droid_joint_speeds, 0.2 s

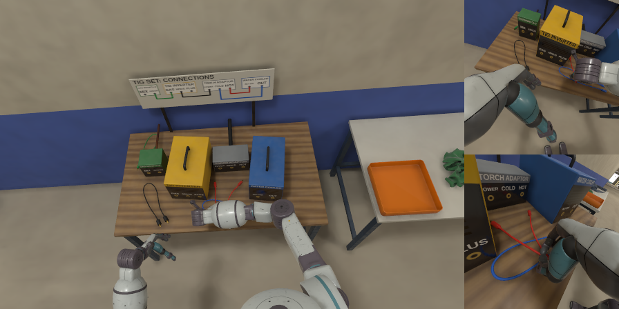R joints 75 9 -92 76 43 -108 157, 711 32 48, 21 2 -98, 10 -100 0, 0, tips 24 48 133, 28 66 136, 9 56 78. L joints 21 52 2 116 76 -90 50, 537 327 267, -28 -61 -75, -91 -8 40, 119, tips 21 14 152, 30 -130 154, 6 -130 154. Torso joints 560. Base. Camera 24 81 1807, 50 -13 -86, -36 -93 -6

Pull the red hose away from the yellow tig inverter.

[-0.11, -0.15, -0.11, -0.17, -0.02, 0.11, 0.10, 1.00, 0.000, 0.000, 0.000, 0.000, 0.000, 0.000, 0.000, 0.000, 0.000, 0.00, 0.00, 0.00, 0.00, 0.00, 0.00, 0.00, 0.00, 0.000, 0.000, 0.000, 0.000, 0.000, 0.000, 0.000, 0.000, 0.000, 0.001, 0.000, 0.000, 0.00]
